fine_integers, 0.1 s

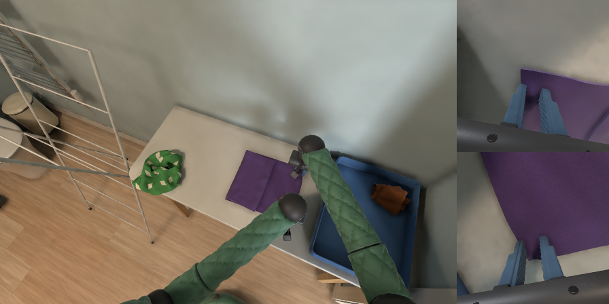R 837 -67 15, 0 1 -100, 0 100 1, 20. L 646 -76 16, 16 1 -99, 0 100 1, 19. Base. Camera 368 -44 953, 41 27 -87, 43 -90 -8
83664,-6739,1527,-54,31372,178,1999,64571,-7571,1625,-32,29778,107,1939,0,0,0

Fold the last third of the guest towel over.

83608,-6438,1269,-62,31382,192,1399,64491,-7178,1190,-35,29783,130,1339,-2,0,2
